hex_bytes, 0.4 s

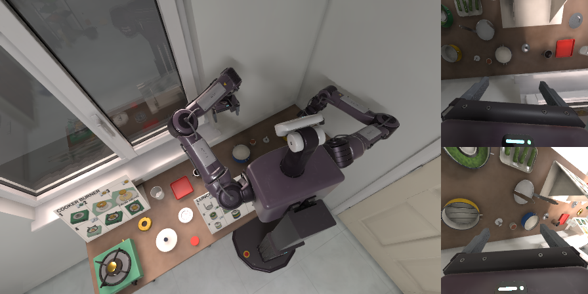R 365 1064 754, -47 87 -13, -58 -42 -70, 110. L -39 852 699, 0 100 0, -94 0 -33, 110. Base. Camera 2118, -7 85 51, 100 8 0

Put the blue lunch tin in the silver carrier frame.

5B79EFC1E72D8F74510007FC805802800800800000800800800
